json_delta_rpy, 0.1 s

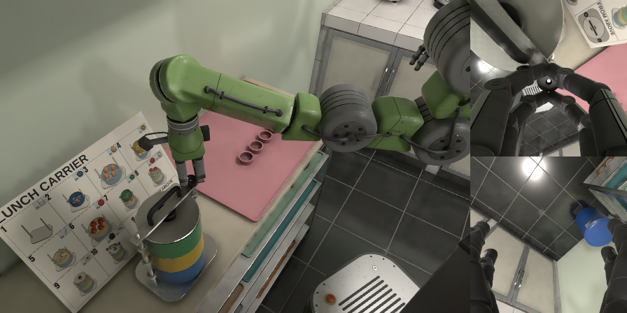R 409 -398 200, 0 0 -100, 42 91 0, 126, tips 18 -74 147, 18 74 147, -18 74 147, -18 -74 147. L 346 570 256, 0 0 -100, 96 -28 0, 0, tips 19 3 146, 18 -7 147, -18 -5 147, -18 6 146. Base. Camera -148 760 859, 59 -37 -72, -53 -85 0

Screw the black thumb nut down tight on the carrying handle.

{"left": {"position": {"x": -1.2, "y": -0.2, "z": -0.1}, "rotation": {"roll": -0.2, "pitch": -0.3, "yaw": -0.5}}}
